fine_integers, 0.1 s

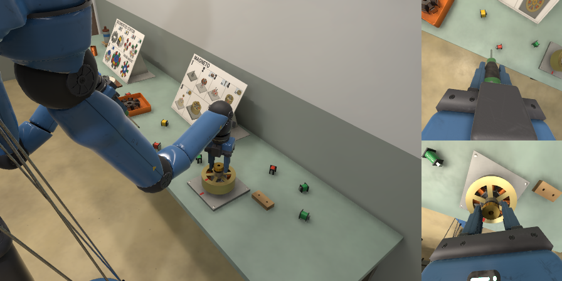R 557 -154 105, 0 0 -100, 38 -92 0, 43. L 447 242 241, 52 0 -85, 1 -100 0, 30. Base. Camera -109 -683 836, 62 53 -59, 65 -76 1
55715,-15356,10515,30806,6148,27,4334,44721,24169,24127,-30241,-148,-8471,2979,0,0,0

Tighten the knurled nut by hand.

55682,-15365,10539,30746,6459,24,4935,44692,24121,24173,-30231,-147,-8492,38,-10,16,5
